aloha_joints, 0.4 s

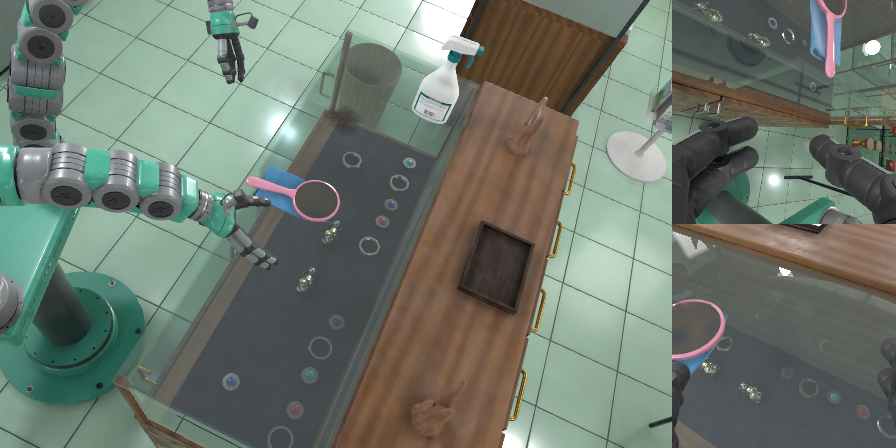R joints -16 2 4 21 -16 11 95, 721 -90 127, 81 15 -57, 23 -97 7, 126, tips 0 -75 145, 12 74 147, -12 74 146. L joints 22 6 10 13 27 36 68, 563 322 127, 30 -63 -71, -14 -77 62, 35, tips 0 26 146, 12 -26 147, -12 -25 147. Camera 774 -664 1134, 8 52 -85, 98 11 16
[0.387, 0.112, 0.170, 0.228, 0.478, 0.627, 1.188, 0.28, 0.000, 0.026, 0.146, 0.012, -0.026, 0.147, -0.012, -0.025, 0.147, -0.282, 0.039, 0.073, 0.375, -0.284, 0.189, 1.658, 1.00, 0.000, -0.075, 0.145, 0.012, 0.074, 0.147, -0.012, 0.074, 0.146]

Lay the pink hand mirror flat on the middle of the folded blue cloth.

done
